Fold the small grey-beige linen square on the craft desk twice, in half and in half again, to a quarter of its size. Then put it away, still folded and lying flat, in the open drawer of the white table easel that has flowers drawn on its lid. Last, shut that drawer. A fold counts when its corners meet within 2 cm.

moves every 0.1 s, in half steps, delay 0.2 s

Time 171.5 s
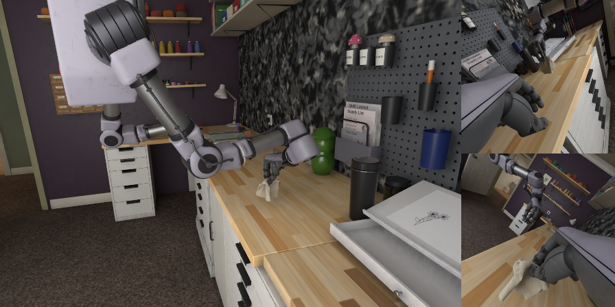C515 R529590494483593533455463581000t515537625i521550626m505550625r488541559l473539553e477552432 L475596545518596477412526541019t515470624i522437625m505436625r489460566l473462560e370552541

R490476487506496503500 L474492497
R497488494
L498500500
hold
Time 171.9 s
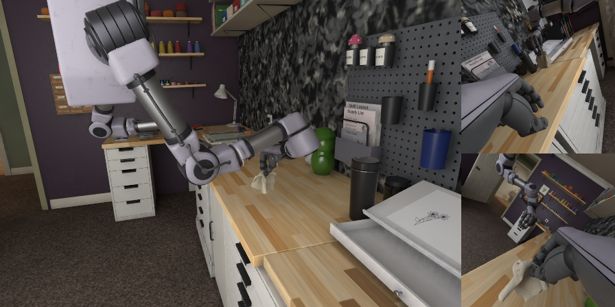C515 R525581490479590538453457577000t515537625i521550626m505550625r488541559l473539553e475554427 L466593544518596477412526541019t515470624i522437625m505436625r489460566l473462560e359543548

hold
hold
hold
hold
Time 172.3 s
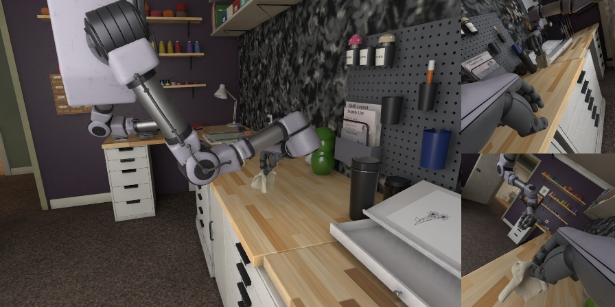C515 R525581490479590538453456577000t515537625i521550626m505550625r488541559l473539553e475554427 L466593544518596477412526541019t515470624i522437625m505436625r489460566l473462560e359543548

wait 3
B504496498
B511490496
B519483493
R504498499 B526476490
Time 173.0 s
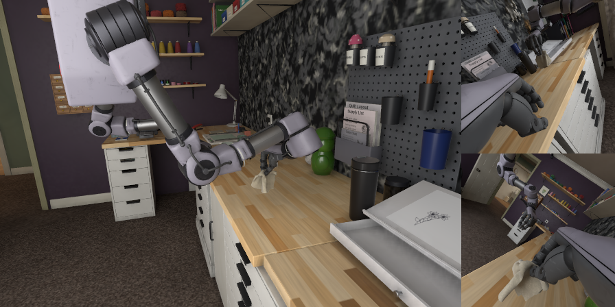C515 R526581489478590538454456577000t515537625i521550626m505550625r488541559l473539553e476554427 L467593543517596477412526541019t515470624i522437625m505436625r489460566l473462560e360543548

B533469487
B538464485
B543460483
B547457481
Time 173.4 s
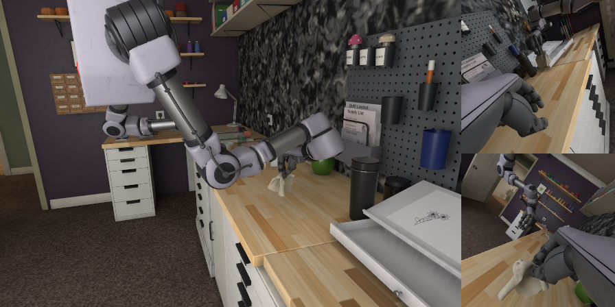C515 R543581479480590539456456579000t515537625i521550626m505550625r488541559l473539553e489554420 L485593536517596476414526544019t515470624i522437625m505436625r489460566l473462560e376543544

B549454480
B549454481
B550453481
B548455481
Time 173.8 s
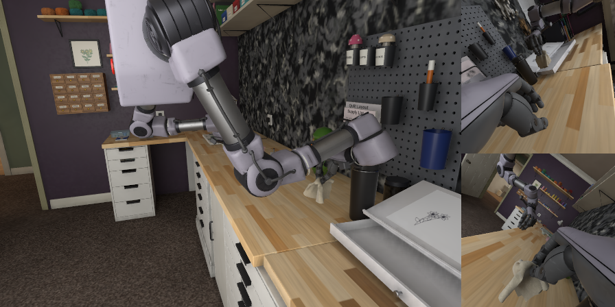C515 R571581462482590540461456581000t515537625i521550626m505550625r488541559l473539553e512554406 L516593522515596476416526549019t515470624i522437625m505436625r489460566l473462560e406543537

B545458482
B541462483
B535467486
L496500503 B529473489
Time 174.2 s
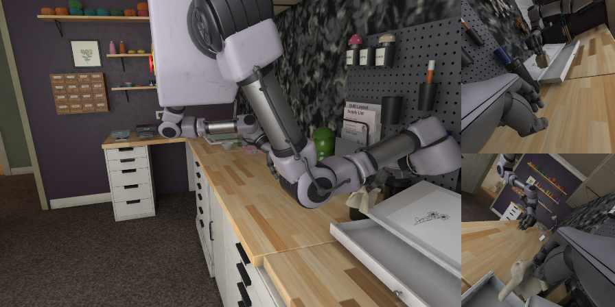C515 R597581443484590541465457583000t515537625i521550626m505550625r488541559l473539553e536554390 L546593506514596475419526553019t515470624i522437625m505436625r489460566l473462560e438543527

B522479491
B515486494
B507494497
hold
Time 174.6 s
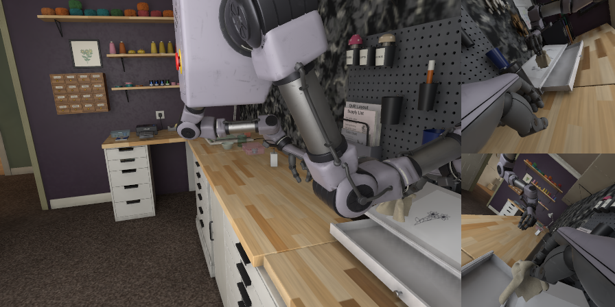C515 R612581431486590541468456584000t515537625i521550626m505550625r488541559l473539553e550554380 L563593496513596474421526556019t515470624i522437625m505436625r489460566l473462560e457543519

hold
hold
hold
hold
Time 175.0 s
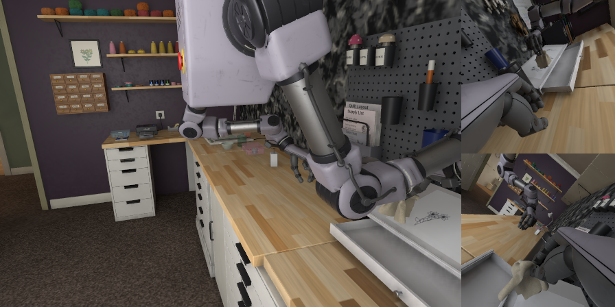C515 R612581431486590541468456584000t515537625i521550626m505550625r488541559l473539553e552554378 L563593495513596474421526556019t515470624i522437625m505436625r489460566l473462560e460543519

hold
hold
hold
hold
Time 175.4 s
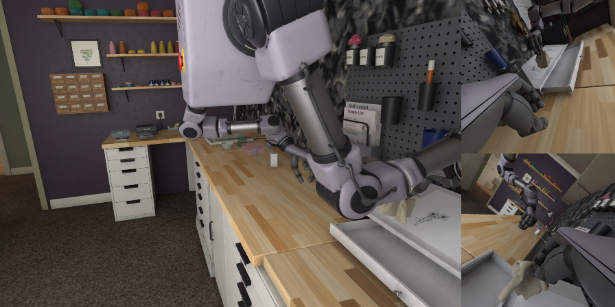C515 R613581431486590541468456584000t515537625i521550626m505550625r488541559l473539553e552554378 L564593495513596474421526556019t515470624i522437625m505436625r489460566l473462560e459543519

hold
hold
hold
hold
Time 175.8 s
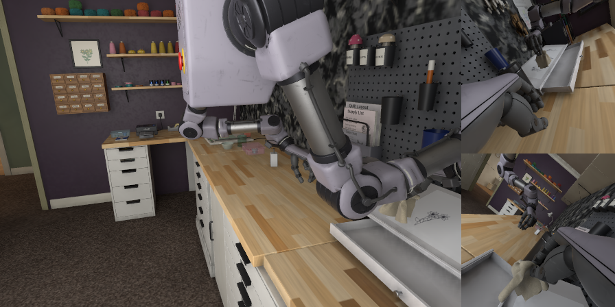C515 R613581431486590541468456584000t515537625i521550626m505550625r488541559l473539553e552554378 L564593495513596474421526556019t515470624i522437625m505436625r489460566l473462560e460543519

R488504496502500500500
R477508493506500501500
R457516486510500503500
R446522481512502504500
